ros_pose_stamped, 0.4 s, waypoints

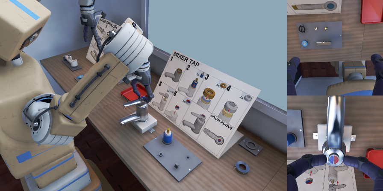R 399 -211 144, 0 0 -100, 0 100 0, 26, tips 0 -22 130, 0 21 130. L 382 148 271, 0 0 -100, 0 -100 0, 126, tips 0 75 146, 0 -74 147. Base. Camera -17 -727 677, 50 61 -62, 77 -64 0
right_pose: {position: {x: 0.3988, y: -0.2112, z: 0.1439}, orientation: {x: 0.000, y: -1.000, z: 0.000, w: 0.000}}
right_gripper: {position: 0.0258}
right_thumb: {thumb_x: 0.0000, thumb_y: -0.0215, thumb_z: 0.1302}
right_index: {index_x: 0.0000, index_y: 0.0208, index_z: 0.1304}
left_pose: {position: {x: 0.3819, y: 0.1477, z: 0.2707}, orientation: {x: -1.000, y: 0.000, z: 0.001, w: 0.000}}
left_gripper: {position: 0.1261}
left_thumb: {thumb_x: 0.0000, thumb_y: 0.0746, thumb_z: 0.1460}
left_index: {index_x: 0.0000, index_y: -0.0741, index_z: 0.1465}
base: {forward: 0.0000, left: 0.0000, turn_left: 0.000}

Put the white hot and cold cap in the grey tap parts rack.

right_pose: {position: {x: 0.3991, y: -0.2133, z: 0.1435}, orientation: {x: 0.000, y: -1.000, z: 0.000, w: 0.000}}
right_gripper: {position: 0.0159}
right_thumb: {thumb_x: 0.0000, thumb_y: -0.0200, thumb_z: 0.1303}
right_index: {index_x: 0.0000, index_y: 0.0123, index_z: 0.1304}
left_pose: {position: {x: 0.3819, y: 0.1474, z: 0.2707}, orientation: {x: -1.000, y: 0.000, z: 0.001, w: 0.000}}
base: {forward: 0.0002, left: 0.0002, turn_left: 0.000}
